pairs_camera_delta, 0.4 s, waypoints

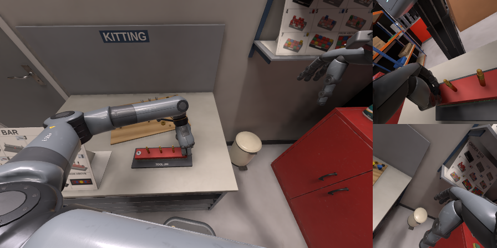R 372 -107 394, 0 64 77, 18 -75 63, 96, tips 17 -13 122, 29 106 123, 6 107 125, -18 107 121. L -15 122 642, 0 64 77, -41 -70 59, 19, tips 15 -29 123, 25 -63 124, 6 -66 124, -14 -43 56. Base. Head 10 50. Camera 1499, 0 -64 -77

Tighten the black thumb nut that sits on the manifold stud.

R: position x=+1 y=+2 z=-1 rotation rx=+0.1 ry=-0.1 rz=+0.0 | L: position x=+1 y=+0 z=-2 rotation rx=+0.0 ry=+32.7 rz=+39.3 grip=-15 thumb thumb_x=+1 thumb_y=-8 thumb_z=-2 index index_x=+0 index_y=+4 index_z=-1 middle middle_x=+0 middle_y=+3 middle_z=-1 ring ring_x=+0 ring_y=+0 ring_z=+0 | base forward=+0 left=+0 turn_left=+0.0
